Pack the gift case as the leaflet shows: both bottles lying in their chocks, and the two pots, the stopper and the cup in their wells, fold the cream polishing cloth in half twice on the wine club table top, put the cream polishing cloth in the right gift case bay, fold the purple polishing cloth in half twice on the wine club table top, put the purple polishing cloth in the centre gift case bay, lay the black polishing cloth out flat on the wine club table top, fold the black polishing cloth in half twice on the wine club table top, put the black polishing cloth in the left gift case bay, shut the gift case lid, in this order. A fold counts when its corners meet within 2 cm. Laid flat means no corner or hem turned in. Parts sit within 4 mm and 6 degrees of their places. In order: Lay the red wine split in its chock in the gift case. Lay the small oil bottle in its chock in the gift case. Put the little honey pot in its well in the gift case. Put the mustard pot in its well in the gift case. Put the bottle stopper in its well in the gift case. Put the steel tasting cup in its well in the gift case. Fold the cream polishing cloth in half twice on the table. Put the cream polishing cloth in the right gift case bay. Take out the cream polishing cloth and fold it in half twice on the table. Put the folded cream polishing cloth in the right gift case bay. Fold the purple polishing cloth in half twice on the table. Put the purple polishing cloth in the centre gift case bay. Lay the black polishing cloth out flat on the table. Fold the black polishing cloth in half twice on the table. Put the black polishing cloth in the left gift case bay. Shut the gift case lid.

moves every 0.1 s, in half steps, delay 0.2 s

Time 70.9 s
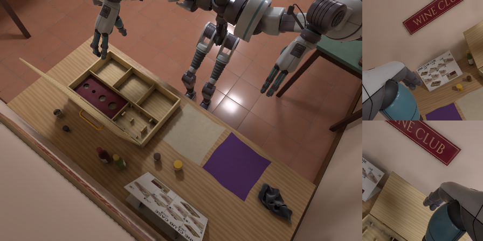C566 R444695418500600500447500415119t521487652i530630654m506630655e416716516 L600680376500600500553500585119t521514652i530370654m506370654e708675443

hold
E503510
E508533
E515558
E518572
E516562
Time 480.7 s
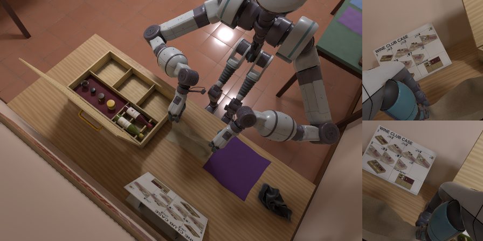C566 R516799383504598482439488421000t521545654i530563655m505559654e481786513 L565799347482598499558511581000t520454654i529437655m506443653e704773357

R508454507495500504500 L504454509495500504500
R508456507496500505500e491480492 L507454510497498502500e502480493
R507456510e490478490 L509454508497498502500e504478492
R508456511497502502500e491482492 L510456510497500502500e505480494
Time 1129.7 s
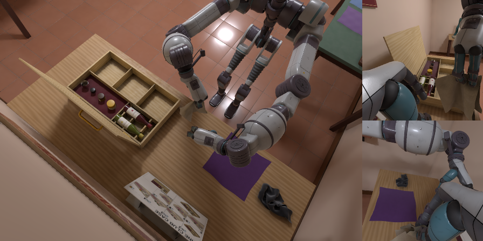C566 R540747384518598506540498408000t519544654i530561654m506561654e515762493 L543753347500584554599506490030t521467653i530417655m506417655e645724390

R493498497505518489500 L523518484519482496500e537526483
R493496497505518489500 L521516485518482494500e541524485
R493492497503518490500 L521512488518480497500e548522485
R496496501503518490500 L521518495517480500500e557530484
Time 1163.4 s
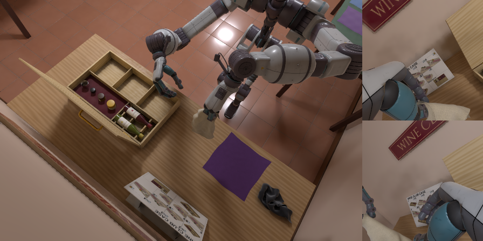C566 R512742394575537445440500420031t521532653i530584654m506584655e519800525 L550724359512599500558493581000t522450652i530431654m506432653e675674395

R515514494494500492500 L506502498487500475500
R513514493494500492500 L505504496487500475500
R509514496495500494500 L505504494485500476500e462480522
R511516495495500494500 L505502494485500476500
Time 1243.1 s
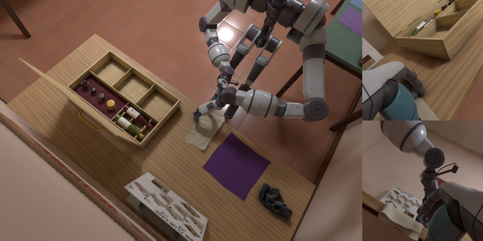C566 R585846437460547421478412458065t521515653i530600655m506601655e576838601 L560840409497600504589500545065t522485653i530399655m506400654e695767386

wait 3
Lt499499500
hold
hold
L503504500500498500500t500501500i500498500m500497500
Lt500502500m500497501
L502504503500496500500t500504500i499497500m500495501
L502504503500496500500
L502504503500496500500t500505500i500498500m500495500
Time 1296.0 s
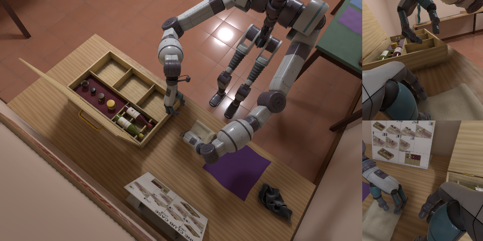C566 R520806403548587493442526423039t521528653i530588655m505588654e508790537 L542837368509593535586510450026t522465652i530419654m506418654e643772400

L518486480
L512492489
hold
hold
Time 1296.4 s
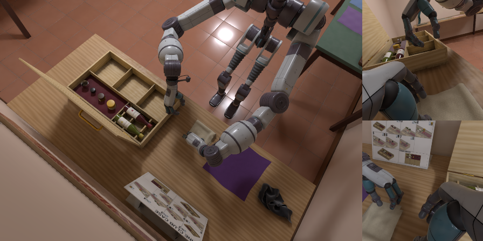C566 R520806403548587493442526423039t521528653i530588655m505588654e508790537 L545832364509593535586511450038t521471653i530413655m506413655e645770398

hold
L509498496496502501500t500498500m500501500
L521496495491504501500i500501500m500502500
L533494491486504501500t500497500m500501500
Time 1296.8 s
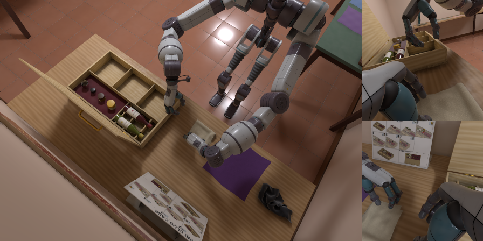C566 R520807403548587493442526423039t521528653i530588655m505588654e508790537 L546832364509593535586510450038t521471653i530413655m506413655e645770398

L540492491482504503500t500491498i500506499m500503499
L545490487481506504500t500497500i500502500m500503500e576500475
L545492487482506503500t500497500i500502500m500502500e570498477
L541496485481506501500t501489498i500507499m500505499e563498482
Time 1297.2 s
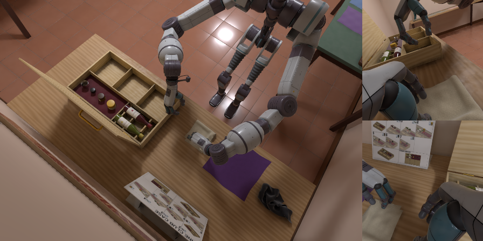C566 R520806403548587493442526423039t521528653i530588655m505588654e508790537 L553830361509597523584506446030t522466653i530416654m506415654e656772394

L541504488480506502500t500500501i500502500m500502500e561504486
L537506486478506504500t500500501i500503500m500503500
L534508485476506505500t500498500i500502500m500502500
L526512489481506504500t500501500i500499500m500501500
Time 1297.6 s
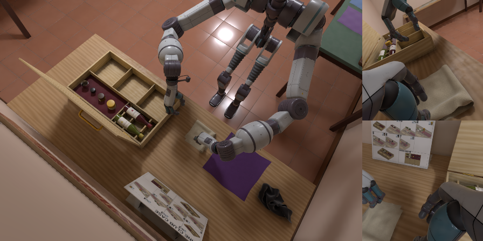C566 R520807403548587493442526423039t521528653i530588655m505588654e508790537 L561830358508599508582499442021t522461653i530420654m506419654e670772390

L519508492487504502500t500499499i500499500
Lt500492498i500504499m500503499
Lt500501500i500499500m500501500
Lm500499500
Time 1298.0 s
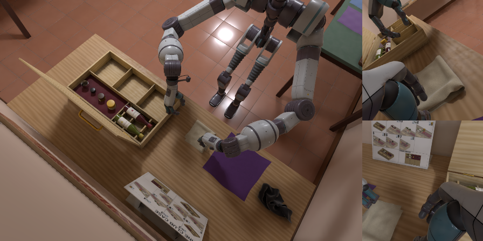C566 R520806403548587493442526423039t521528653i530588655m505588654e508790537 L566832355506600496580493440021t522461653i530420654m506421654e679772389

Lt500497500i500502500m500501500
Lt501488497i500508498m500504499
L500506500t501483495i500511497m500506498
L500512497t499507501i500498501m500499501
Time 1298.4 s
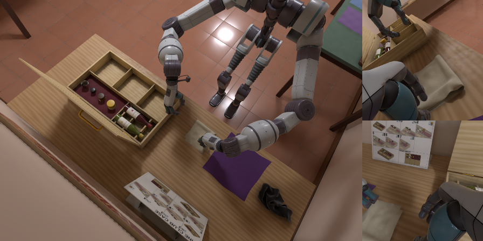C566 R520807403548587493442526423039t521528653i530588655m505588654e508790537 L566832355506600496580493440016t522458652i530422654m506422654e680772389

L502514496
L506512495t499514504
L508510494
L510510493
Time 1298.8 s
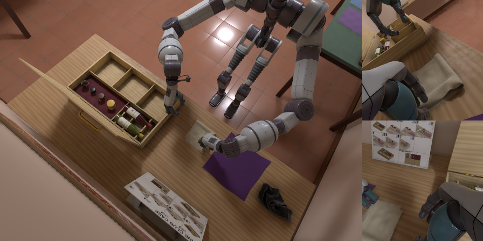C566 R520807403548587493442526423039t521528653i530588655m505588654e508790537 L566834355506600496580493440017t521459652i530423654m506423654e679773389

L508508494
L510508493
L509508491
L509508491
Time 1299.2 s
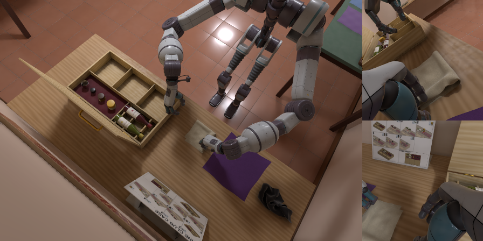C566 R520806403548587493442526423039t521528653i530588655m505588654e508790537 L568836353506600496580493440020t521463653i530422654m506422654e680774390

L506508495
L506506495
L503504498
L502502499
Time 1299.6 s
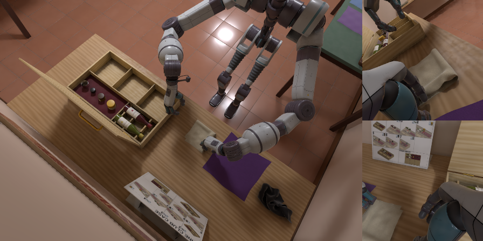C566 R520807403548587493442526423039t521528653i530588655m505588654e508790537 L570838352506600496580493440020t521463653i530422654m506422654e681774390

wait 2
L500502500
L500506500
L500508500
L500508500
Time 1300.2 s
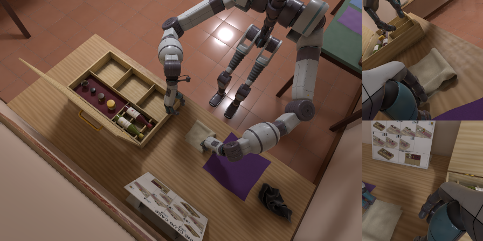C566 R520807403548587493442526423039t521528653i530588655m505588654e508790537 L570838352506600496580493440020t521463653i530422654m506422654e681775390

L500508500
L502508499
L502508499
L502510499
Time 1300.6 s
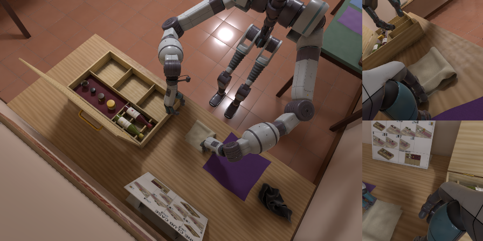C566 R520807403548587493442526423039t521528653i530588655m505588654e508790537 L570840352506600496580493440020t521463653i530422654m506422654e681775390

hold
hold
Li500499501
hold
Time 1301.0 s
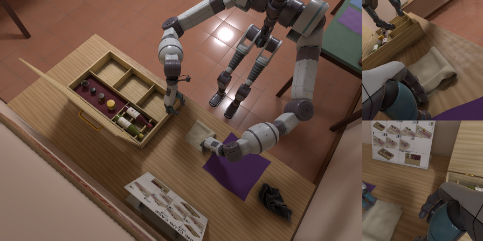C566 R520806403548587493442526423039t521528653i530588655m505588654e508790537 L570840352505600496580494440020t521463653i530423654m506422654e681776390

hold
Li500498501
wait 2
L502500499i500497501m500499500
L503496498t500501500i500496501m500498500
L505486496t500502500i500495500
L503476498t500501500i500497500m500499500
L496474501501500502500t500502500i500498499m500498500
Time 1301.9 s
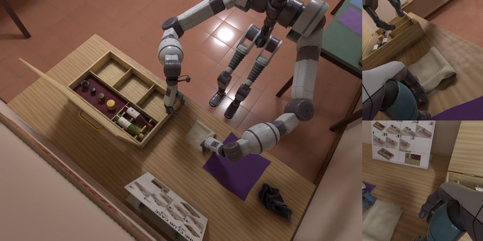C566 R520807403548587493442526423039t521528653i530588655m505588654e508790537 L570839351506600496580493440022t521463653i530420655m506421654e681775390

L486478505502500503500i500501500m500499500
L482482506504500505500t500504500i500499500m500496500
L480482507504500505500t500502500i500500499m500499500
L480484507504500505500t500504500i500497500m500496500
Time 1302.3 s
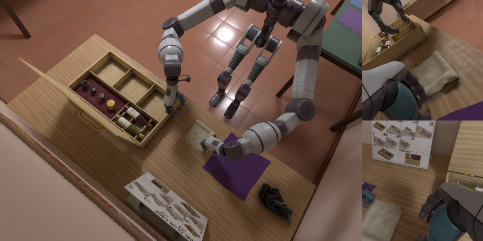C566 R520806403548587493442526423039t521528653i530588655m505588654e508790537 L569834352504600497580495440026t521465653i530418655m506419655e681774390

L480486507504500505500i500497500
L481494511
L482502513
L487506512
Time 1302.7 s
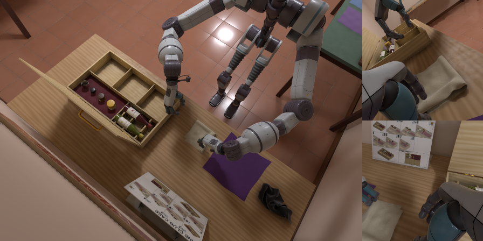C566 R520806403548587493442526423039t521528653i530588655m505588654e508790537 L565831353501600500580499440033t521469653i530416655m506415655e679774390

L490504507
L494504505
hold
hold
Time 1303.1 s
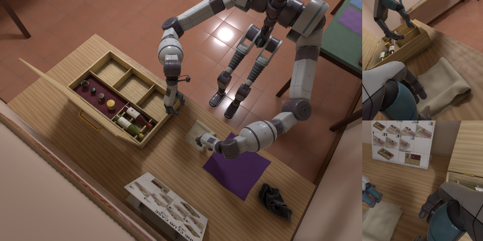C566 R520807403548587493442526423039t521528653i530588655m505588654e508790537 L562832355501600500580499440034t521469653i530415655m506415655e677775390

hold
L499502498
L496506495501500502500
L495512494
L493516493
L493516493
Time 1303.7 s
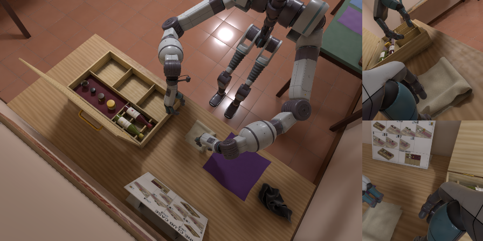C566 R520806403548587493442526423039t521528653i530588655m505588654e508790537 L562833355500600500580500440034t521469653i530415655m506415655e676775391

L496516495
L499516498
L500518500
L500514500
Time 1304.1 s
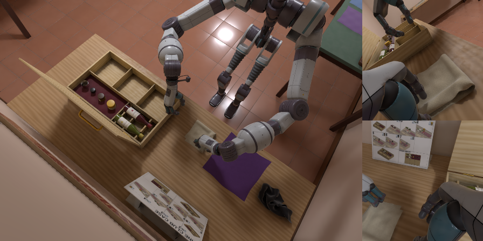C566 R520807403548587493442526423039t521528653i530588655m505588654e508790537 L560836354500600500580500440034t521469653i530415655m506415655e674776391

L501510502e504498499
hold
hold
hold
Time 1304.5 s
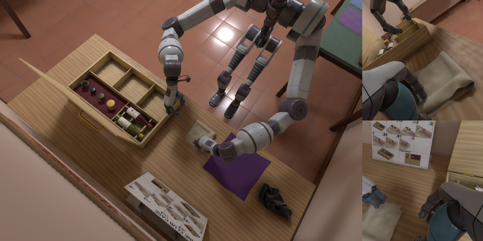C566 R520807403548587493442526423039t521528653i530588655m505588654e508790537 L560839354500600500580500440034t521469653i530415655m506415655e673777392

Lt500498500i500502500m500502500
Lt501496500m500501500
Lt501492499i500505499m500502499
Lt500497500i500503500m500503500
Lm500501500
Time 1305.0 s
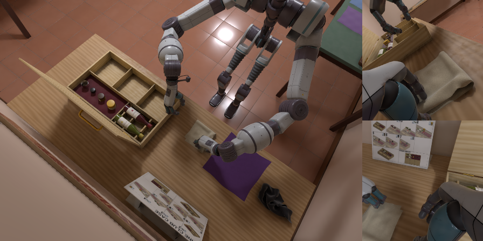C566 R520807403548587493442526423039t521528653i530588655m505588654e508790537 L561839354500600500580500440030t521467653i530417655m506416655e674776392

Lt500496499i500503499m500502500
Lt500499500i500502500m500502500
Lt500501500i500501500m500500501
Lt500499500i500501500m500501500
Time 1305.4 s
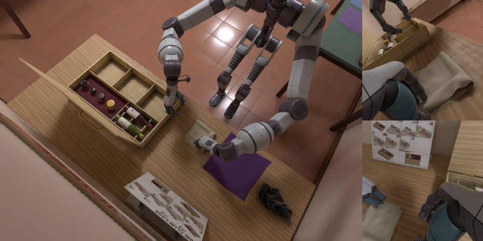C566 R520807403548587493442526423039t521528653i530588655m505588654e508790537 L561839354500600500580500440023t522462653i530421654m506418654e674776392

Lt500501500i500501500m500501500
hold
Lt500496499i500503499m500502499
Lt501491498i500505499m500503499
Lt501489498i500506499m500504499
Li500504499
Lt499507502i500496501m500498501
